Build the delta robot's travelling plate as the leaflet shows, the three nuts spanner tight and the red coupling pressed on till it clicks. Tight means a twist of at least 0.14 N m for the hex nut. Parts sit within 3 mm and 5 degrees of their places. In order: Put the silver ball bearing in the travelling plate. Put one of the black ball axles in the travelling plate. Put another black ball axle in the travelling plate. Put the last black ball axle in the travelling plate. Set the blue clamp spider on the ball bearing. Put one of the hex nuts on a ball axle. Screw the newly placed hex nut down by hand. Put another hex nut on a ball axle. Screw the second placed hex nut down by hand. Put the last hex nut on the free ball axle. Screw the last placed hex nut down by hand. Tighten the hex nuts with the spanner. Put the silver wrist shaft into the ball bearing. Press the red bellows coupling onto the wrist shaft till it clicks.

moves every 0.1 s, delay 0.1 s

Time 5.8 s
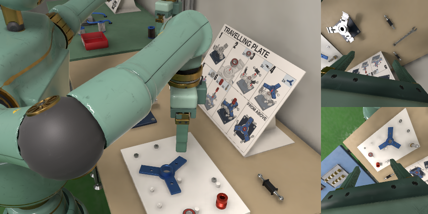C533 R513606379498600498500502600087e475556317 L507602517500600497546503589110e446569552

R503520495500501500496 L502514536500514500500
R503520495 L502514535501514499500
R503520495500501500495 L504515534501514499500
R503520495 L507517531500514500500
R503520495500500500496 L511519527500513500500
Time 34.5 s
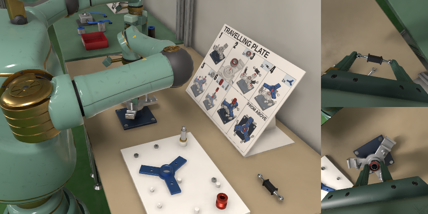C533 R479646477499600498488501599031e509580412 L472637593500600498559502581099e406585561

R499503501500500500500
R500502501500497500500
R501502501500496500500
R500503501500499500500
R500502500500503500500
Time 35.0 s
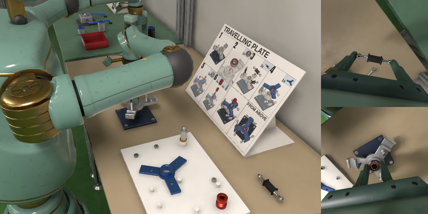C533 R479646477499600498486502599031e509580412 L472637593500600498559502581099e406585561

R500502500500504500500
R499503500500501500500
R500503500500498500500
R500502499500496500500
R499502500500498500500
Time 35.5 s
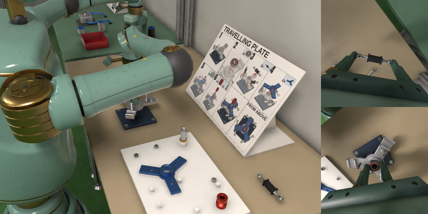C533 R479646477499600498488502599031e509580412 L472637593500600498559502581099e406585562

R499502500500502500500
R500503500500504500500
hold
R500502500500499500500
R501502500500496500500
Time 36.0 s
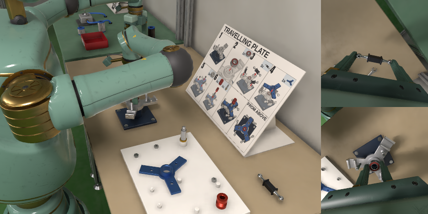C533 R479646477499600498490502599031e509580412 L472637593500600498559502581099e406585562

hold
R501502500500501500500
R502502500500504500500
hold
R501503499500500500500
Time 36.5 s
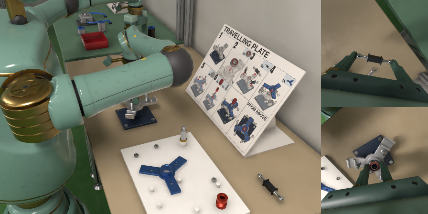C533 R479646477499600498489502599031e509580412 L472637593500600498559502581099e406585562

R500502498500497500500
R500502497500497500500
R500502498500499500500
R499502498500503500500
R499502497500504500500
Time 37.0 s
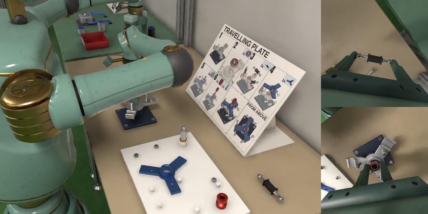C533 R479646477499600498487501599031e509579412 L472637593500600498559502581099e406585562

R498503498500501500500
R498502499500497500500
R497502500500496500500
R497502500500499500500
R498502501500502501500
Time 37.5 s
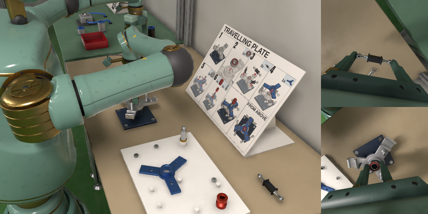C533 R479646477499600498486501599031e509579412 L472637593500600498559502581099e406585562

R499502501500504501500
R500502502500502500500
R501502501500498500500
R501502501500496500500
R502502501
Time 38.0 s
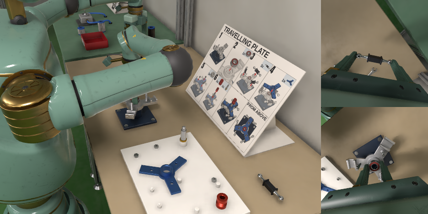C533 R479646478499600498488502599031e508579413 L472637593500600498559502581099e406585561

R502502500500501500500
R502502499500504500500
R502502498
R502502498500500500500
R502502498500497500500
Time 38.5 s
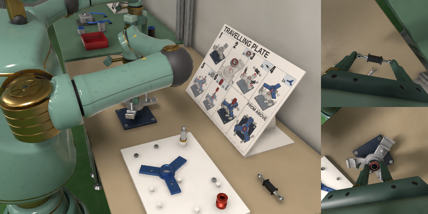C533 R479646478499600498489502599031e509579412 L472637593500600498559502581099e406585562

R501502497
R501502497500500500500
R500502497500503500500
R500503497500504500500
R499502497500501500500
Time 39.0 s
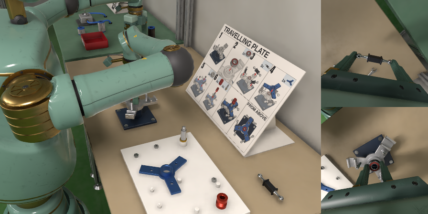C533 R479646477499600499488501599031e509579412 L472637593500600497559502581099e406585562

R498502497499498500500
R497503497499497500500
R497502497
R497502498500502500500
R496502499500504501500
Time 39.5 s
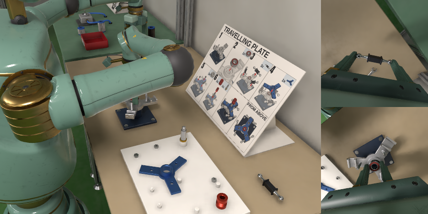C533 R479646477499600499486501599031e509579412 L472637593500600497559502581099e406585562

R496502499500502501500
R497502500500498500500
R497502501500496500500
R498502501
R498502502500502501500
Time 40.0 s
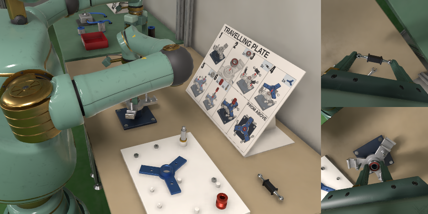C533 R479646477499600498486502599031e508579413 L472637593500600498559502581099e406585561

R499502502500504500500
R500502501
R500502502500499500500
R501502502500497500500
R502502501500497500500
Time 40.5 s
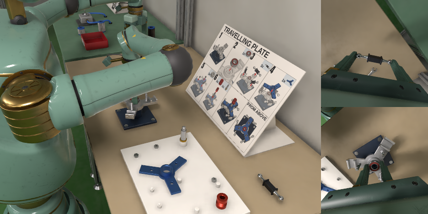C533 R479646478499600498489502599031e508579413 L472637593500600498559502581099e406585561

R502502500501500500500
R501502500500504500500
R501502499
R501502499500500500500
R501502499500497500500
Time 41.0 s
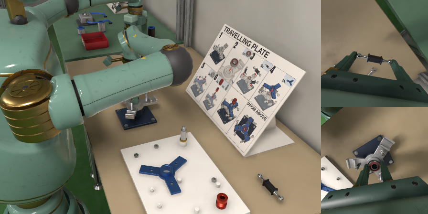C533 R479646478499600498489502599031e509579413 L472637593500600498559502581099e406585562

R501502498500497500500
R500502498500500500500
R500502499500503500500
R500502498500503500500
R499502498500501500500
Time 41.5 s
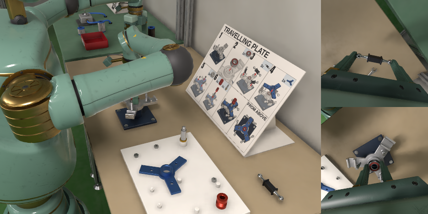C533 R479646477499600498489501599031e509579412 L472637593500600498559502581099e406585562

R499502498500498500500
R499502499500497500500
R498502498
R499502498500502500500
R499502498500504500500
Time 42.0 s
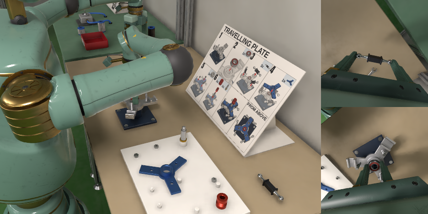C533 R479646477499600498487501599031e509579412 L472637593500600498559502581099e406585562

R499502499500502500500
R499502500500498500500
R499502500500496500500
R499502500500498500500
R500502500500501500500
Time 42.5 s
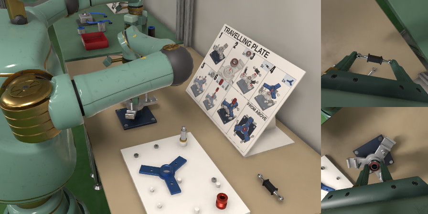C533 R479646477499600498487501599031e509579412 L472637593500600498559502581099e406585561

R500502500500504500500
hold
R500501499500499500500
R500502499500496500500
R500502500
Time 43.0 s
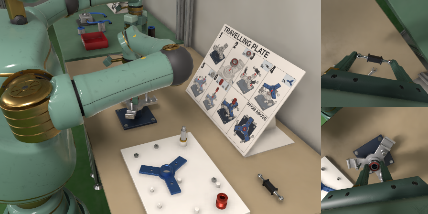C533 R479646477499600498489502599031e509579412 L472637593500600498559502581099e406585562

R499502500500501500500
R499502499500503500500
R499502499500503500500
R499502500500501500500
R498502501500497500500
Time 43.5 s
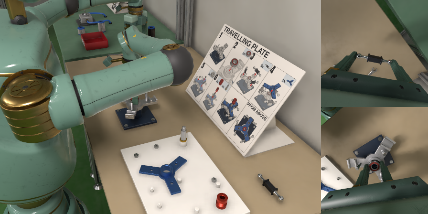C533 R479646477499600498490501599031e509579412 L472637593500600498559502581099e406585562

R498502501500496500500
R499502501500499500500
R500502501500503500500
R500502501500504500500
R500502502500501500500
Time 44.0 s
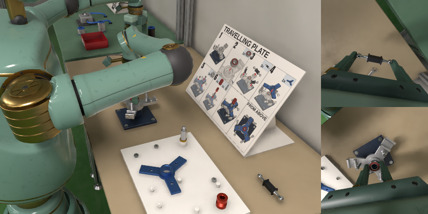C533 R479646477499600498489502599031e508579413 L472637593500600498559502581099e406585561

R502502501500498500500
R502502500500496500500
R502502499500498500500
R502502499500502500500
R502502498500504500500
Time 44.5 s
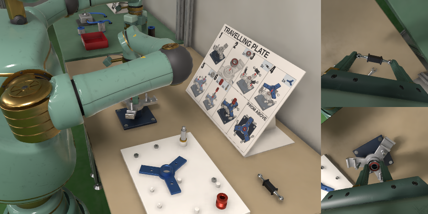C533 R479646478499600498486501599031e508579413 L472637593500600498559502581099e406585562

R502502497
R501502497500499500500
R500502498500497500500
R500502497
R499502498500501500500
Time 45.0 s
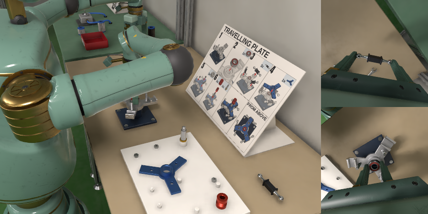C533 R479646477499600499487501599031e509578412 L472637593500600498559502581099e406585562

R499502498500503500500
R499502498500503500500
hold
hold
R499501498500499500500
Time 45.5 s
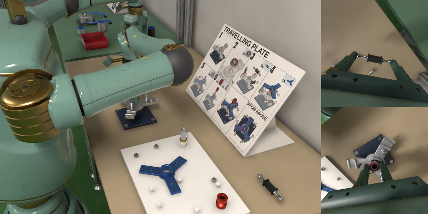C533 R479646477499600499490501599031e509579412 L472637593500600498559502581099e406585562

R499500499500498500500
R499499499
hold
R498499499
hold
hold
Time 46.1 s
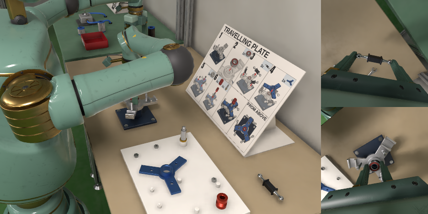C533 R479645477499600499488501599031e509578412 L472637593500600498559502581099e406585562

R499499500
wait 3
R501499500
hold
hold
R500500500
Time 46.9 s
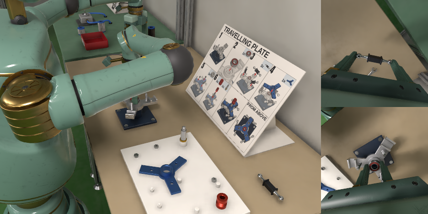C533 R479645477499600499488501599031e509578412 L472637593500600498559502581099e406585562

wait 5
R499500499
R499501499
hold
R500501500
R500502500
hold
R500503500
hold
R500500500500500500500
hold
hold
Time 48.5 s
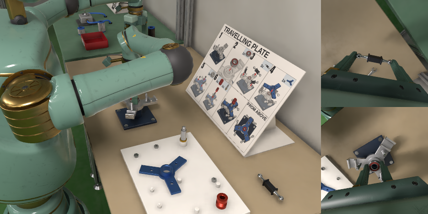C533 R479646477499600498488502599031e508578412 L472637593500600498559502581099e406585562

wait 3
R499500500500500500492
R499503500
R500505499
R500506499
R500507499
hold
hold
R500508499
hold
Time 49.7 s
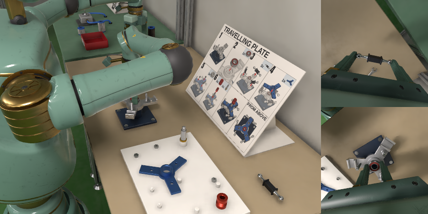C533 R479646477499600499488501599031e508578413 L472637593500600498559502581099e406585562

R500507499
hold
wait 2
R500508499
hold
hold
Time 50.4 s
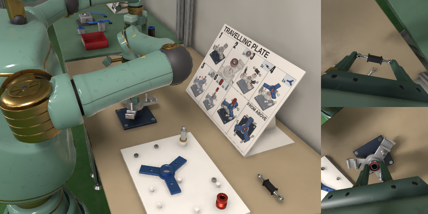C533 R479646477499600498488502599031e508578413 L472637593500600498559502581099e406585562

R500507499
hold
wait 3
R500505499
R500503499
R500502499
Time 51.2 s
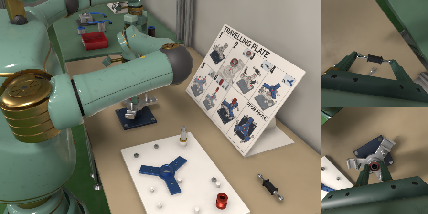C533 R479646477499600498488501599031e508578413 L472637593500600498559502581099e406585562

R500501499
hold
hold
hold
hold
hold
hold
hold
hold
R500501500
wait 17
R500500500500500501500
R500499500500500503500
R500499499500500503500
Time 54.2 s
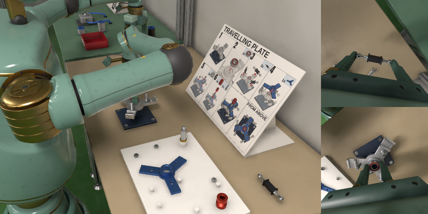C533 R479646477498600498488502599031e508578413 L472637593500600498559502581099e406585562

R499499499500500503500
R499499499500500503500
hold
hold
hold
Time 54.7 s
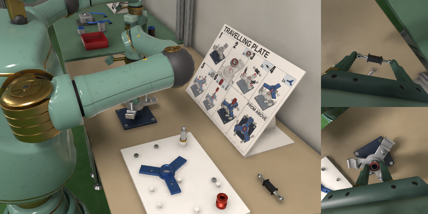C533 R479645477493600498488501599031e509580411 L472637593500600498559502581099e406585562

R499500500
R499501500
hold
R499502499
hold
R499501499
hold
hold
hold
R500501499
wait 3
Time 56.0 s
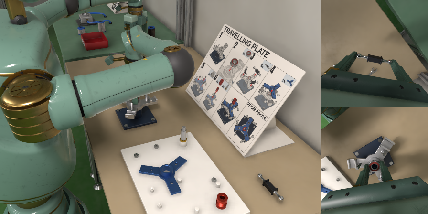C533 R479645477493600498488501599031e509580411 L472637593500600498559502581099e406585562

R501501500
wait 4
R501501499
hold
hold
R501501500
hold
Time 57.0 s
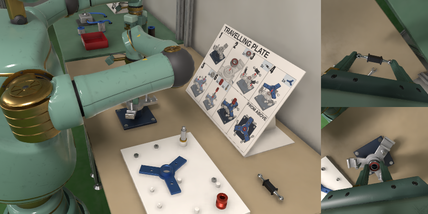C533 R479645477493600498488501599031e509580411 L472637593500600498559502581099e406585562

hold
hold
R501501500
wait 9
R501500500
R500500500
hold
hold
R499500499
hold
hold
